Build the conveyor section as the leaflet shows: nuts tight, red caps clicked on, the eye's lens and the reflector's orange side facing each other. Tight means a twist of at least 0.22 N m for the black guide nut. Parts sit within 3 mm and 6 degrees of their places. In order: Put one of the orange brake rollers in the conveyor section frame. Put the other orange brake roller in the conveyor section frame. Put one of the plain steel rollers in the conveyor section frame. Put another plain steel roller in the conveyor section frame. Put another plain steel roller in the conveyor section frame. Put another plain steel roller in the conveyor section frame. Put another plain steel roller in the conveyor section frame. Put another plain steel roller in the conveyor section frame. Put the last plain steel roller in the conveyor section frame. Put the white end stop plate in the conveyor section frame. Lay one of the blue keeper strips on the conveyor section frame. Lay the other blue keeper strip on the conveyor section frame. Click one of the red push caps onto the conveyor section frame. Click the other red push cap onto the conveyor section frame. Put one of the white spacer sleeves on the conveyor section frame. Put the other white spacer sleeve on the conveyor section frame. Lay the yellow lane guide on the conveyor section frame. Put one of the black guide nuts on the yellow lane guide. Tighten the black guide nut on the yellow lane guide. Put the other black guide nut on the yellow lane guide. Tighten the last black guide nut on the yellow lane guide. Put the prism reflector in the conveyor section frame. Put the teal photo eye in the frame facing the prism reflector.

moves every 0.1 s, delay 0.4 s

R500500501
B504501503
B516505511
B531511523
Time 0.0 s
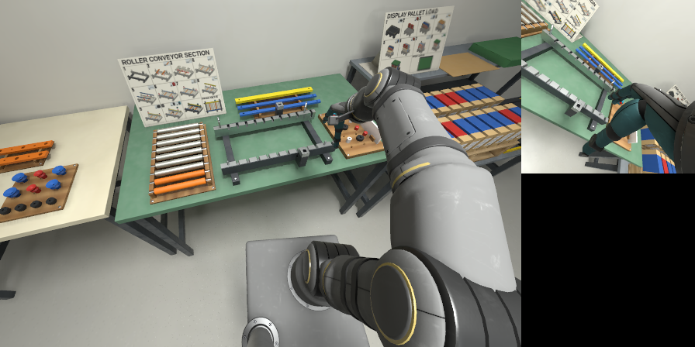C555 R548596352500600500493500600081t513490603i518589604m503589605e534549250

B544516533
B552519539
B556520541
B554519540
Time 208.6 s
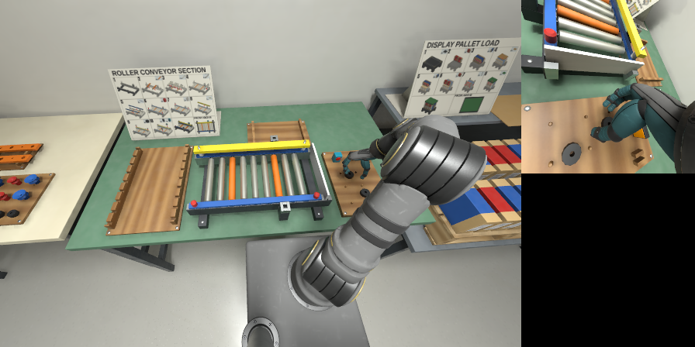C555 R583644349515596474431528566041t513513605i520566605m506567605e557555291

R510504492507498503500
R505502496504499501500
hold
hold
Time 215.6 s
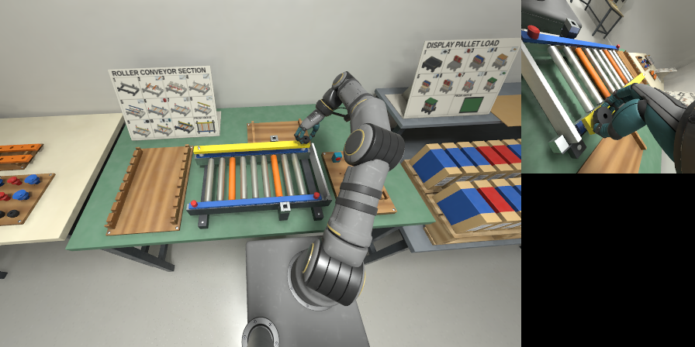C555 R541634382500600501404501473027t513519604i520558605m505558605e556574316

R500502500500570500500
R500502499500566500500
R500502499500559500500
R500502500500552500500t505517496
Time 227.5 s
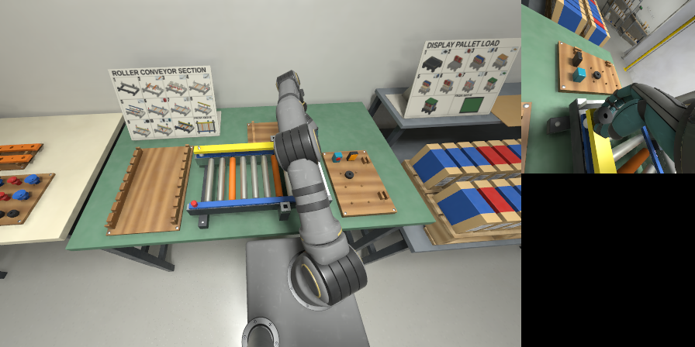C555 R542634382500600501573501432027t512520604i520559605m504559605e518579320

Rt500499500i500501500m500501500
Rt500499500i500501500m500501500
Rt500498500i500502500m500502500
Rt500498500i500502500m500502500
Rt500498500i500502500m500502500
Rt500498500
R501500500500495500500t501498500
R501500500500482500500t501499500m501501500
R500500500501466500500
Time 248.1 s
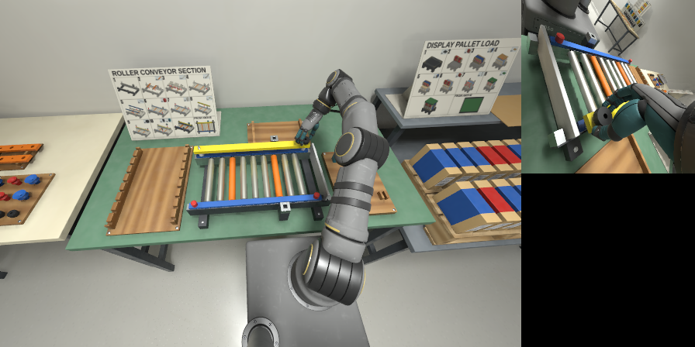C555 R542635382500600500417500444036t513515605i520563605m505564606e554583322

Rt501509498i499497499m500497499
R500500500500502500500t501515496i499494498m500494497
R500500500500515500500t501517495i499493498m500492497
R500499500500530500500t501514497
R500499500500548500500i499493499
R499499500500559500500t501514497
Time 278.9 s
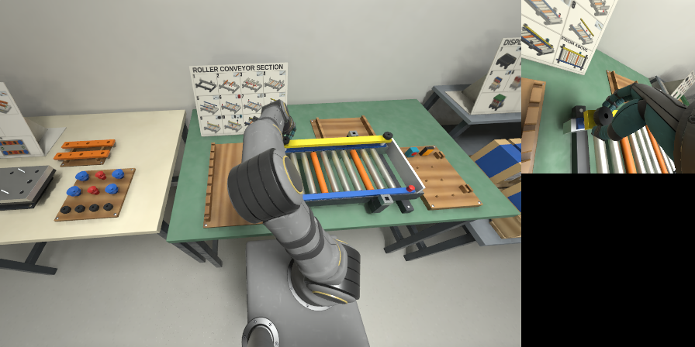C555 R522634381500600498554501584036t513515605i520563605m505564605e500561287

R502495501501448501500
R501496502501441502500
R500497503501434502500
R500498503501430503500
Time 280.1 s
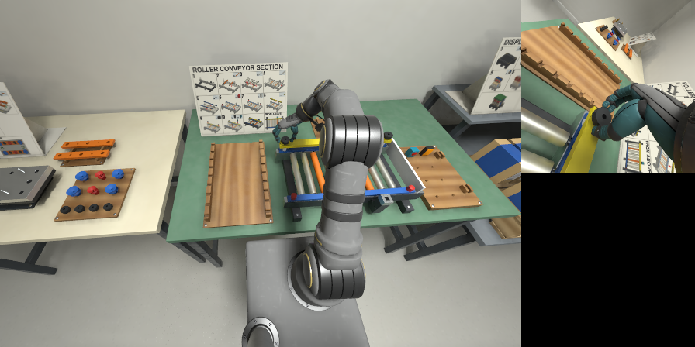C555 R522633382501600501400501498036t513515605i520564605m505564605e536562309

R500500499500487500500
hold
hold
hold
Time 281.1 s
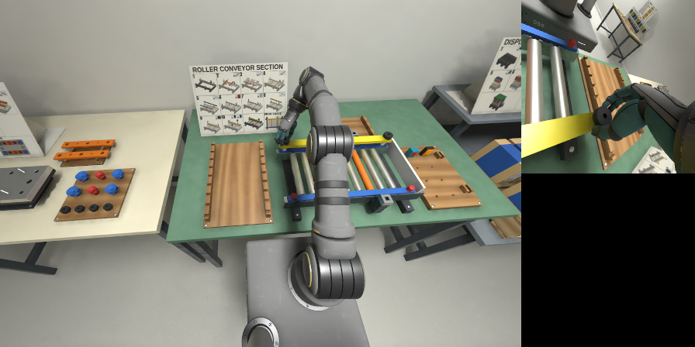C555 R522633382500600500427500432036t513515605i520563605m505563605e536580324

Rt501515496i499493499m500494498
Rt501517495i499492498m500492497
Rt501517495i499491498m500492497
hold
R501499500500501500500
R501499500500513500500
R500499500500529500500
R500499500500548500500e502461473
R500499500500561500500
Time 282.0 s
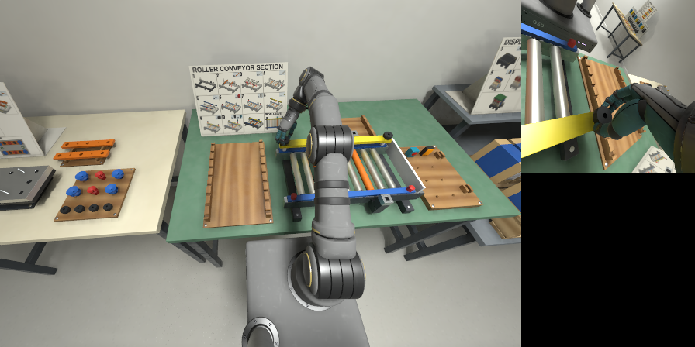C555 R522633382500600500427500432027t513520604i520559605m506559605e536580324

R500499500500569500500
R500499500500571500500
R500500499500572500500
R500500499500572500500
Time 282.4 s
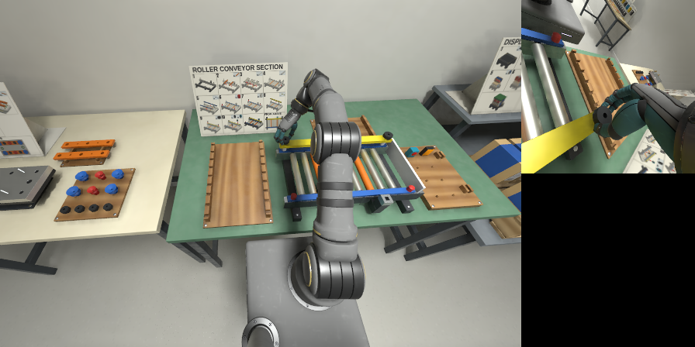C555 R522634382500600500412500453027t512520604i521559605m506559605e537574320

R500500499500571500500
R500500499500568500500
R500500500500562500500t504518496
R500500500500555500500
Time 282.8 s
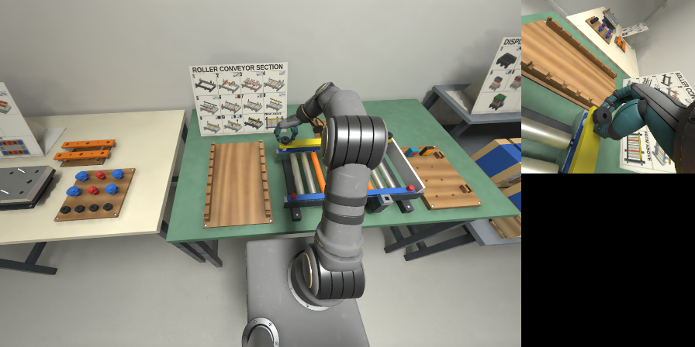C555 R522633382500600500405500530027t512519604i521559605m506559605e535559305

R500500500500549500500
R499501500500546499500e467501490
R499501501500546499500
R499502501500553498500t504516496i498491498m499491498
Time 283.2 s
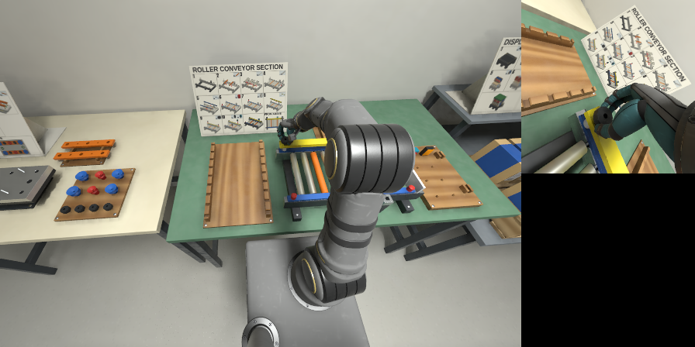C555 R522634381500600499455501589026t511520604i521559605m506559605e532551290

R500501502500561498500
R500500502500568497500e417544508
R500499502500572497500
R499500502500573497500
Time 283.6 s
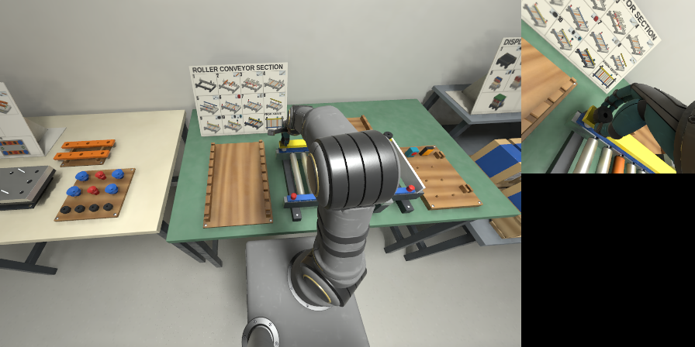C555 R522634381498600499509501600026t512521604i521560605m506560605e523551286

R499500502499573498500m500494498
R500501502499572498500
R500501501498571498500
R500501501498565499500
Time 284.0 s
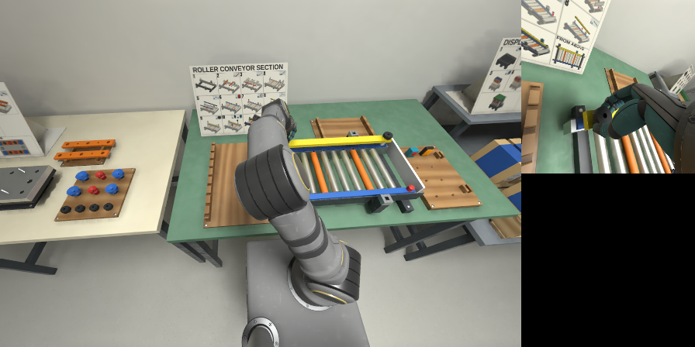C555 R523633382498600500573502568026t513519605i520559605m505558605e500562288

R501501501498555499500
R501501501498537499500
hold
R501500500
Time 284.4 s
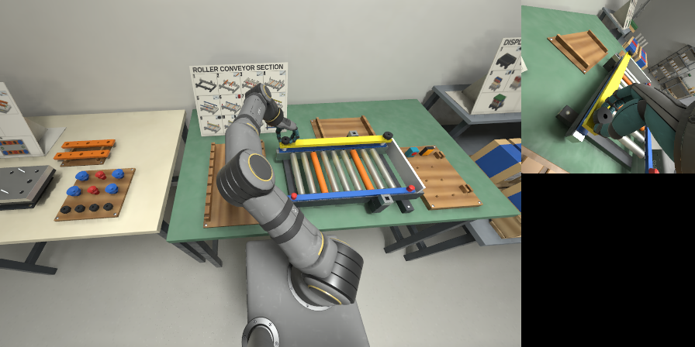C555 R522633382499600501600501491027t511520605i520559605m504559605e492579303

Rt506517495
hold
hold
Rt503509498i499495499m500496499
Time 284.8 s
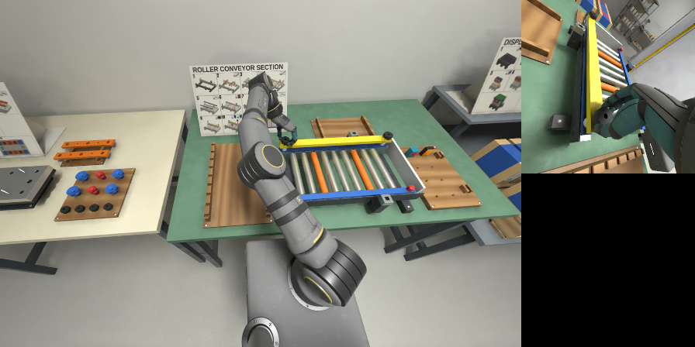C555 R522633382500600501583500444026t511520605i520559605m504559605e499588316

Rt500501500i500499500m500499500
R501500501500500500500t499499500i500501500m500501500
Rt500499500i500502500m500502500
Rt500498500i500502500m500502500
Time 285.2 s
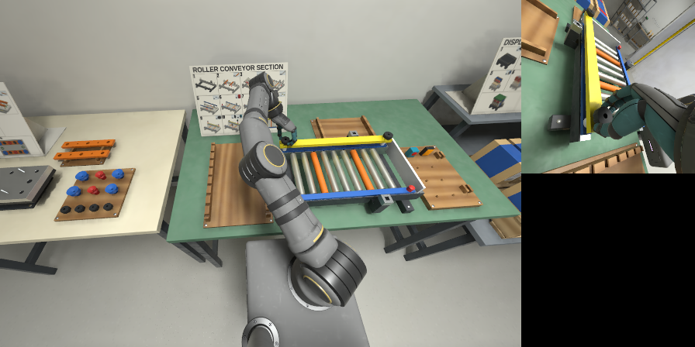C555 R522633382500600500582500443026t513520604i520559605m504559605e500588316

Rt500498500i500503500m500503500
Rt500497500m500503500
Ri500501500
Rt501498500m501500500
hold
R501500500500492500500
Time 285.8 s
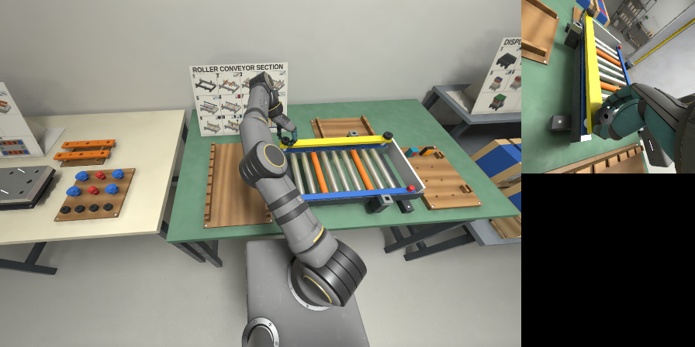C555 R522633382500600501582501443032t512518605i520562605m504562605e500588316

R501500500500477500500
R500500500500459500500
R500499499500444500500
R501499499500434500500e480461444
R501499498500429499500
R501500498500428499500
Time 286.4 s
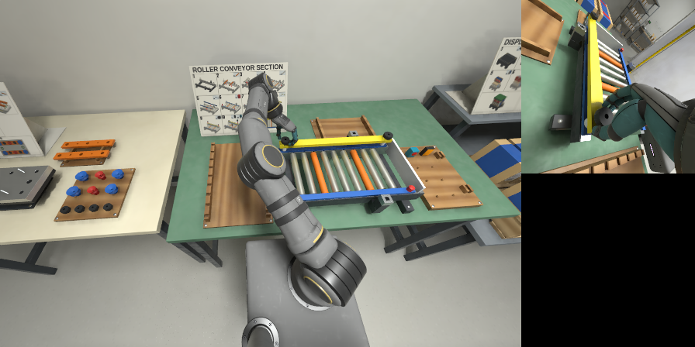C555 R522634382500600500587500450036t512515605i520563605m505564605e498587314

R501500499501427499500
R500501499501427500500
R500502499500427500500
R500501499500431501500
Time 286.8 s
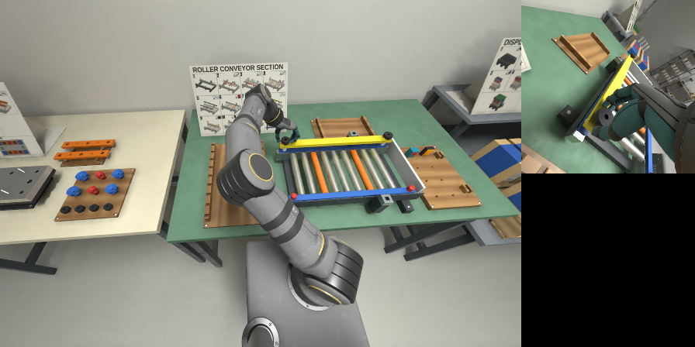C555 R522634382499600500599501516036t512515605i520563605m505564605e492575298

R500498500501439501500
R501495501502447501500
R501494501502451500500
R502495501502452500500
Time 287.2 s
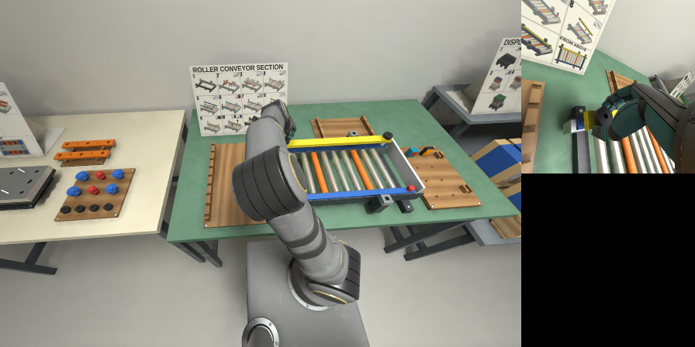C555 R522634382500600499555501583036t512515605i520563605m505563605e505558286

R501497501501447501500
R500497502501439502500
R500497503501432503500
R500497503501428503500
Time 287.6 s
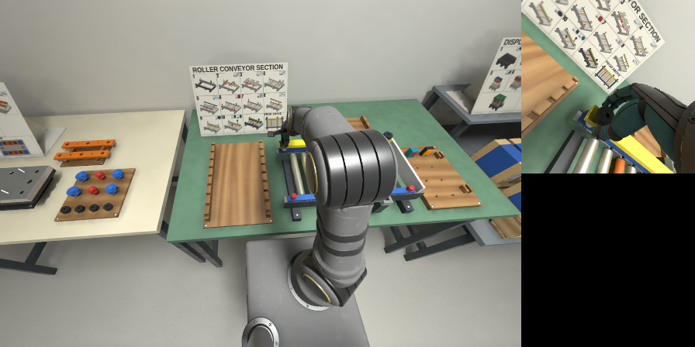C555 R522635381500600498499502600036t512515605i520563605m505563605e527550287

R501498502500427503500
R501499501500427502500
R501500501500427502500e506544552
R502500500500428501500
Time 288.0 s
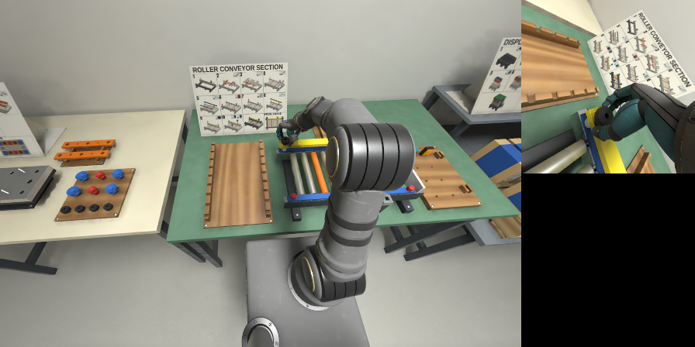C555 R522634381502600499434502575036t512515605i520563605m505564605e534553294

R502500500499434501500
R501500500499443500500
R501500500499460500500
R501500499500478500500
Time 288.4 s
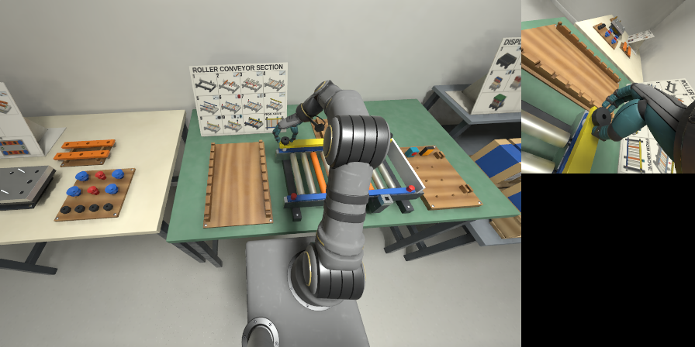C555 R522634382501600500401501512036t512515605i520563605m505564605e538563310

R501500499
R501500499500498500500
hold
hold
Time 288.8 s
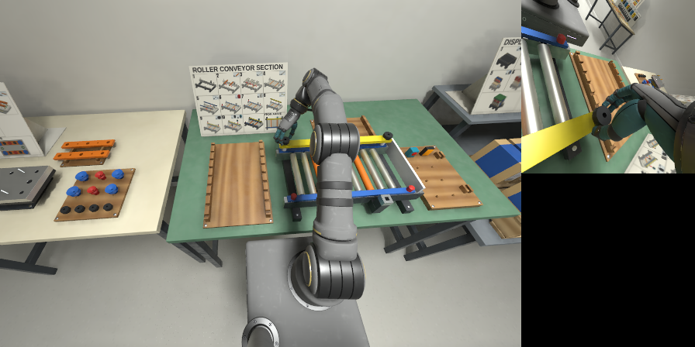C555 R522634382500600500422500438036t512515605i520563605m505564605e537579323

Rt500505500i500496500m500496500
Rt500506500i500495500m500495500
Ri500495500m500495500
Rt500502500i499500500m500494500
Rt501505499i499497499m500498499
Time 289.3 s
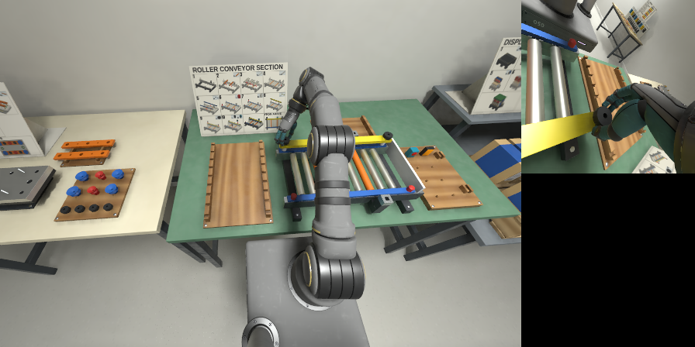C555 R522634382500600500427500432036t512515605i520563605m505564605e537580324

Rt501511498i499494499m500495498
Rt502517495i499491498m500493496
Rm500492497
Rt501517495i499490498m500491497
R500499500t501516496
R500499500500505500500
R500499500500519500500
R500499500500537500500
R500499500500554500500
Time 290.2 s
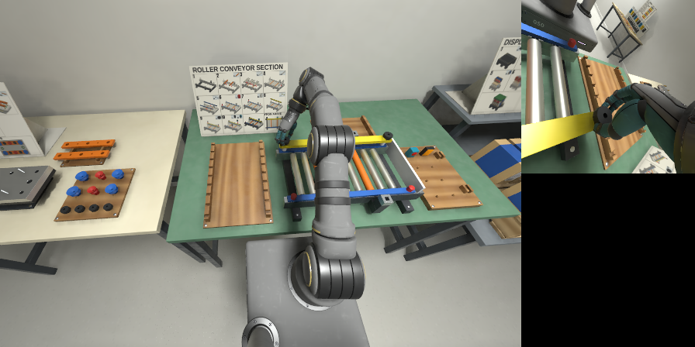C555 R522634382500600500427500432027t512520604i520560605m505559605e537580324

R500499500500564500500
R500499500500570500500
R500499500500572500500
R500500500500573500500
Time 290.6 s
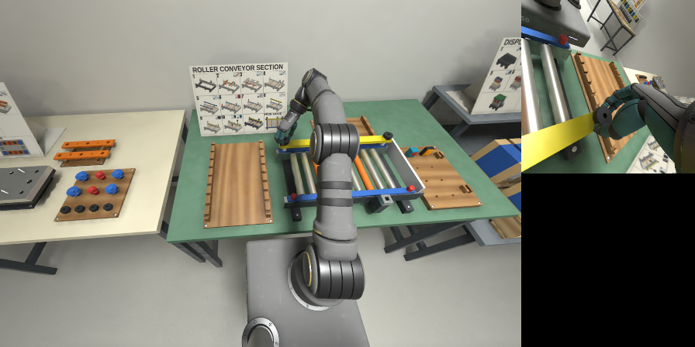C555 R522634382500600500416500445027t512520604i520559605m506559605e538576321

R501500499500572500500t503518495i499493498m499494498
R501500499500569500500
R501500499500566500500
R500500499500559500500
